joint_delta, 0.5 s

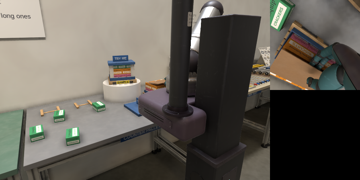R joints 69 53 31 98 -139 -12 -90, 556 -341 958, 97 -2 -23, -23 5 -97, 18, tips 14 28 124, 25 63 126, 6 61 125, -10 41 58, -22 40 52. Torso joints 759. Base. Camera -393 491 1275, 83 -48 -29, -51 -86 -3

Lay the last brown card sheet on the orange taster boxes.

R483492479497499488515501t501501500i499502499m501503500r500498508l501498507 B500500500
